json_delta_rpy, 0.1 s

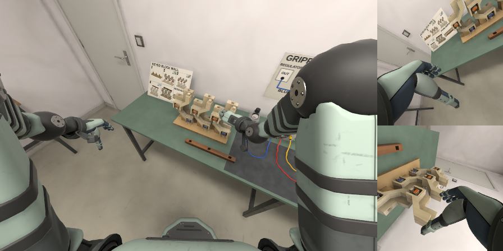R 565 -189 299, 74 -34 -58, 47 88 9, 81, tips 12 -8 104, 18 87 105, 3 87 105, -11 88 102. L 419 333 329, 0 0 -100, -100 0 0, 79, tips 13 7 104, 17 -85 105, 3 -85 106, -11 -86 102. Base. Camera 132 1 728, 67 2 -75, 2 -100 0

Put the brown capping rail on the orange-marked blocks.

{"right": {"position": {"x": -6.7, "y": 1.9, "z": -5.6}, "rotation": {"roll": 2.3, "pitch": 1.7, "yaw": -2.4}}, "left": {"position": {"x": 0.1, "y": 0.6, "z": -0.2}}}
